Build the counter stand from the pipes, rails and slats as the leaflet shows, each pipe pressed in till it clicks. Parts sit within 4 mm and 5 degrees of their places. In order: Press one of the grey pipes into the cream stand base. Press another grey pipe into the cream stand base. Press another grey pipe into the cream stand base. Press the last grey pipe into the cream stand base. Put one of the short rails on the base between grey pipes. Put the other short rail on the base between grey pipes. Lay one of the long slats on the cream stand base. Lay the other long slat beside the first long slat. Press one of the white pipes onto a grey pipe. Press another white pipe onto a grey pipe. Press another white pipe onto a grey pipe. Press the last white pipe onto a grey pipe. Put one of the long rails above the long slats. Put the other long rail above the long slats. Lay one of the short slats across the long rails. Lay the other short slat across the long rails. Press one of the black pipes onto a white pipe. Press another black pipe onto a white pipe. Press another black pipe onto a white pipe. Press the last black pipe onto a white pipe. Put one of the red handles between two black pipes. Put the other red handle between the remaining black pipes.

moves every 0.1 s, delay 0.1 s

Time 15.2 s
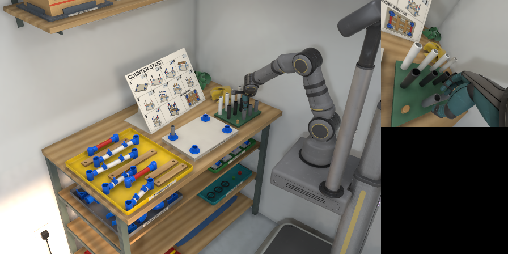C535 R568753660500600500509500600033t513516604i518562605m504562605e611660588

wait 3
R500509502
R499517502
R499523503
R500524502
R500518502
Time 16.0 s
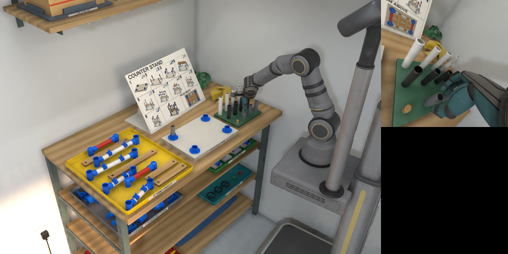C535 R568758661500600500509500600033t513516604i518562605m504562605e607662589

hold
hold
hold
hold
R501500501t500504500i499498500m500498500
Rt500506500i499496500m500496500
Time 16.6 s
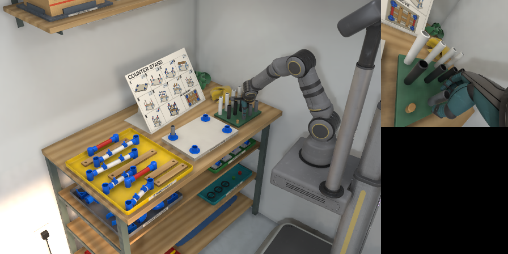C535 R568761661500600500509500600033t513516604i518562605m504562605e606663590

hold
Rt500505500i500496500m500496500
R500500501t500504500i500496500m500496500
Rt500504500m500496500
Rt500504500i500496500m500496500
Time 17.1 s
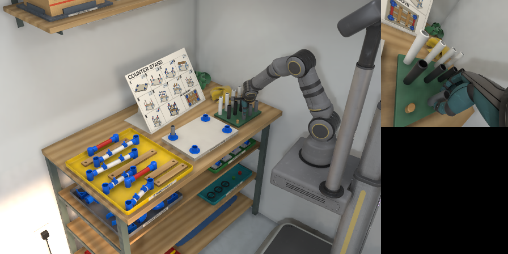C535 R568762661500600500509500600020t513524604i517556605m504556605e606663590

Rt500504500i500496500m500496500
Rt500504500m500496500
Rt500499500i500501500m500496500
Rt500503499i500499500m500500499
Rt501509497i500496499m500499499
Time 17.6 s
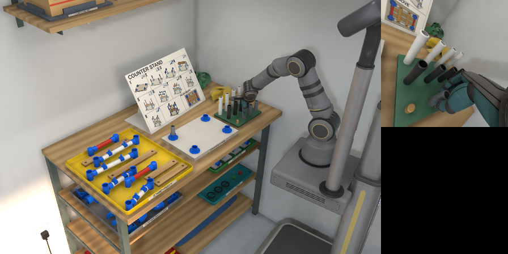C535 R568762661500600500509500600015t513525605i517554605m504552605e606663590

R500498501t501510497i500495499
R500491501t500507498
R500481500t500507498i500495498m500497499
R498468498500499500500t500509498i500494498
R494458493
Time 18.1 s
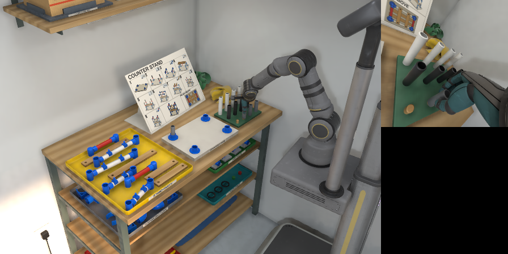C535 R568760662500600500509500600014t513527604i518554605m503553605e607662590

R483457481500498500500
R471463469500498500500t501509497
R460476457500497500500i499494498m500496499
R454489452500497500500t502510497i499493498
R451497449500497500500
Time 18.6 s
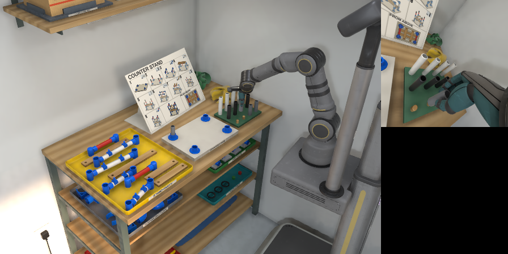C535 R559745652500600500506500600013t512528604i518553605m503552605e612658583

R450501448500497500500
R450503447500497500500
R450504446499497500500t501511497
R451506446499497500500i499492498m501496498
R451507446499497500500t501512496
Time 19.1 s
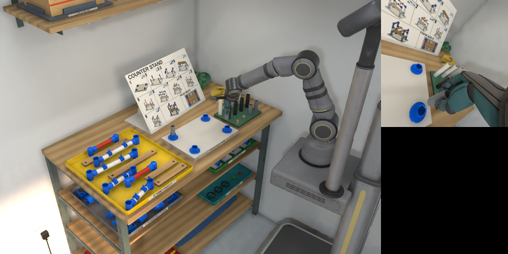C535 R540746632500600500503500600012t513528604i518553605m503552605e605661580

R452506446500497500500
R452505446500497500500
R453505446500497500500
R453505447500497500500
R455506449500497500500
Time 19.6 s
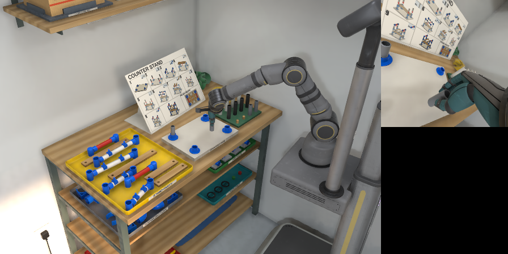C535 R524748613501600500499500600012t513528604i517553605m504552605e596666577

R459507453500497501500
R467510462
R475512472
R485510484
R493506492499499500500
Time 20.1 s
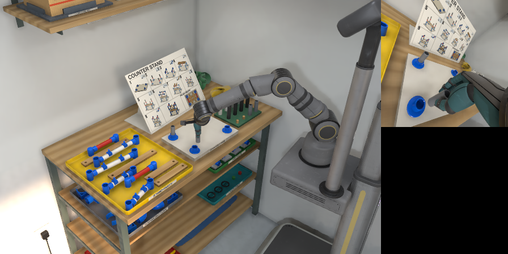C535 R509751596501600501496499600012t513528604i517553605m504552605e585674572

Rt501510497i500493498m500497499
R500500500t501508498i500494498
hold
hold
R500500501501500500500t501507498i499495499m500498499
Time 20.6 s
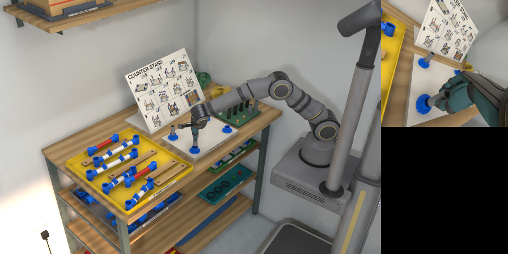C535 R507752594501600500495500600013t513527604i518553605m503552605e584676571

R499501500504501501500t500506498i499496499
R498502499506501501500
R498504499506501501500t500505499i500496499
R499505499t500504499i500497499m501499500
R500507500
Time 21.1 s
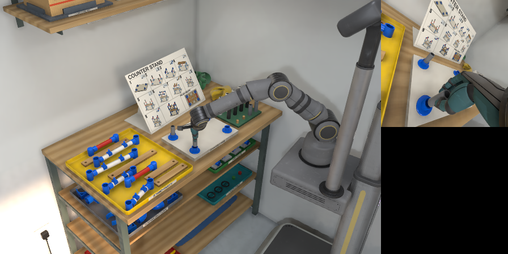C535 R506753593500600505496495600013t512527604i518553605m503552605e582678569

R500507501
R500507502
R500506502
R500507502t501504499
R500508501
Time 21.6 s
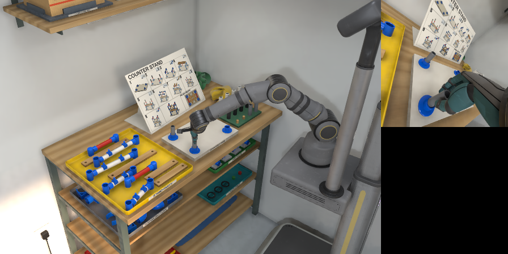C535 R506755594499600506496494600014t512527604i518553605m504553605e582679569

R500509501
R500507501i500498499
R501507501
R501507500
hold
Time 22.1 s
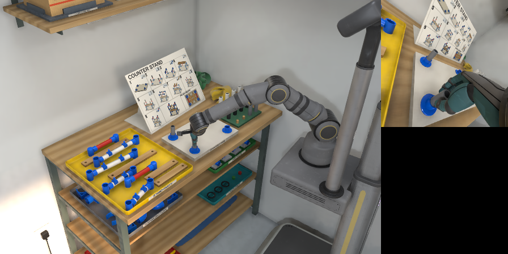C535 R506758594500600506496494600014t513526604i518553605m504553605e581680569

R501503500
Rm500498499
Rt500505499i500497500
hold
Ri499496499
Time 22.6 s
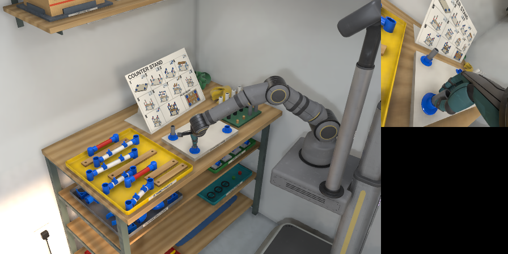C535 R506760594499600506496494600014t513527604i518554605m504553605e581680569

Rt500503499i499497499
Rt500501500i500499500m500499500
R500500501t500499500i501501500m500501500
R499499501t500499500i501502500
R499498501t500498500i500502500m500502500
R500497501t500497500i500503500m500503500
R501496501t500493500i500506500m500506500
